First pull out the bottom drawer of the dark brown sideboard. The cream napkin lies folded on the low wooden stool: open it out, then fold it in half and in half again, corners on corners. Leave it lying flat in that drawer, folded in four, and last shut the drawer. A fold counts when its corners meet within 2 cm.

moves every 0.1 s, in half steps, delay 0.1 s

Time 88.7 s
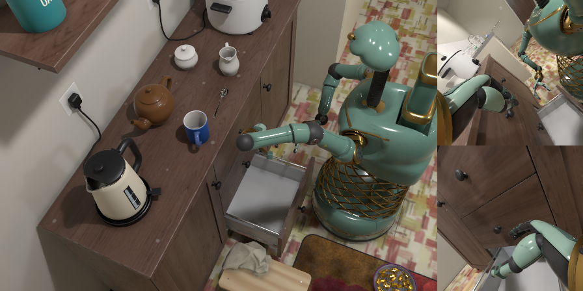C557 R526908508459526412409500542070t513498604i518581606m503580605e585869577 L499824463505599513466514407000t510457602i517462604m501458605e538792447

Lt504489495i499507497m501507497
Lt502501501i499498501m500503499
hold
Lt503496499i500503499m500504498
Lt503499499i500501499m500503498
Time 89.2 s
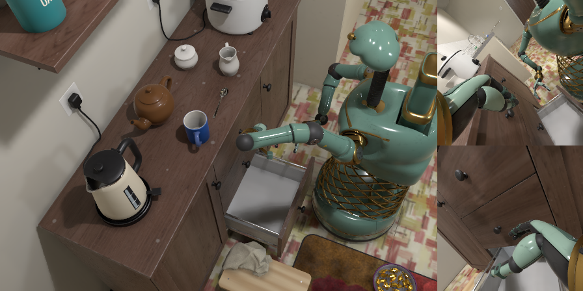C557 R526908508459526412409500542070t513498604i518581606m503580605e585869577 L499824463505599513466514407000t510458603i518461605m503457606e538792447

Lt503500500
Lt502504502i500498501m501501500
Lt503497499i500502499m501503498
Lt503501501i500499501m501502499
Lt502504501i500498501m500501499
hold
Lt502502501i500499500m500502499
Lt503492497i499506497m501506497
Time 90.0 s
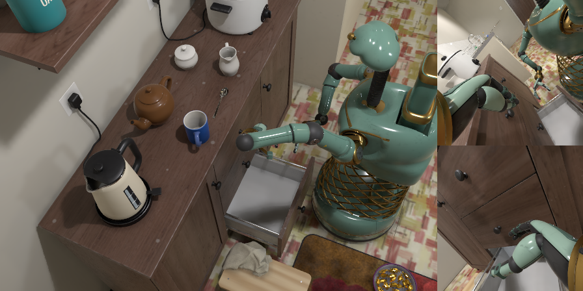C557 R526908508459526412409500542070t513498604i518581606m503580605e585869577 L499824463505599513466514407000t511459603i518460605m503457606e538792447

Lt504487494i498509496m501507496
Lt504487494
Li499509496
Lt506489495i502508496
Lt506488495
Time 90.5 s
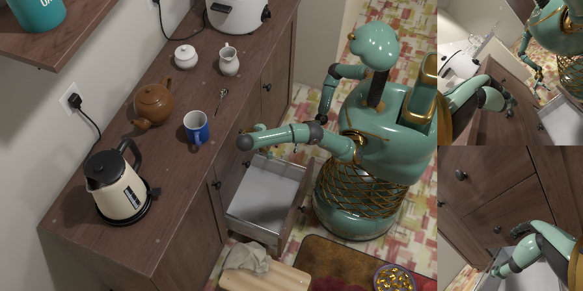C557 R526908508459526412409500542070t513498604i518581606m503580605e585869577 L499824463505599513466514407000t508458602i515461604m503456606e538792447

Li501508496
Lt505484492i498510495m501510495
Li498509496
Lt503486493i497507497m501509496
Lt502506502i499496502m501502499
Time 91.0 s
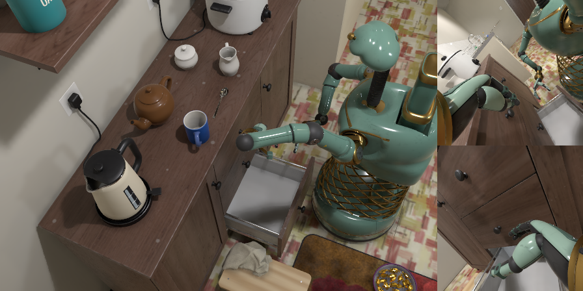C557 R526908508459526412409500542070t513498604i518581606m503580605e585869577 L499824463505599513466514407000t511457602i518463603m503457606e538792447

Lt502505502
Lm500502499
Lt503497499i499502499m500504498
Lt503494497i499504498m500505497
Lt503495498
Lt504491497i500505498m501506497
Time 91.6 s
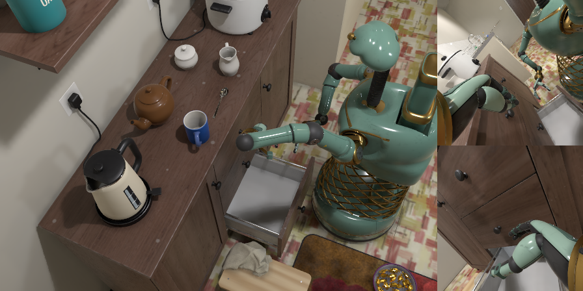C557 R526908508459526412409500542070t513498604i518581606m503580605e585869577 L499824463505599513466514407000t510459603i517462604m503457606e538792447

Lt505487494i499508496m501507496
Lt504490496i499505497m501506497
Lt502502501i499497501m501502499
L503500500t502500500i499498501m501503499
L501512489500492500500t503504501i500495502m500500499
L502532470500478500500t502515503i501485503m500490500
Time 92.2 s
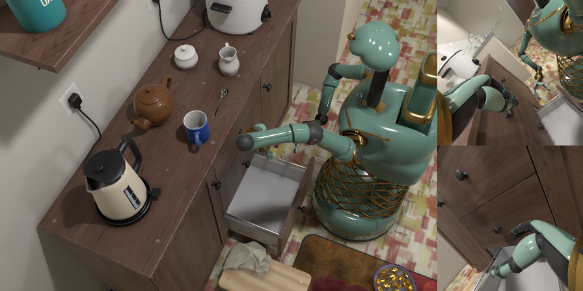C557 R526908508459526412409500542070t513498604i518581606m503580605e585869577 L499824463505599513466514407000t510458603i518462604m503456606e538792447

L500554449500464500500t502524503i502477502m499479501
L498570433498454501500t502529503i502475501m500484500
L497578426498448501500t502519500i499483499m501488499
L499580424498446501500i498491498m501494498e505502481
L500580426498446501500m501496499e489510499
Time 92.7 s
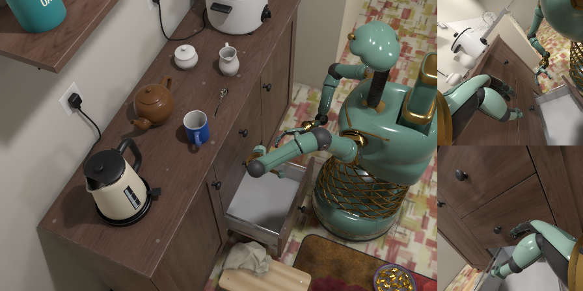C557 R526908508460526412409500542070t513498604i518581606m503580605e585869577 L498839449500599515500515401033t512484605i519438606m503438606e544790439

L499580427497446500500m500498500e479516496
L503586429496446498500t500501500e474522490
L510596429495446497500e475526481
L515604432491446495500e479532470
L520610435489446493500e483536462
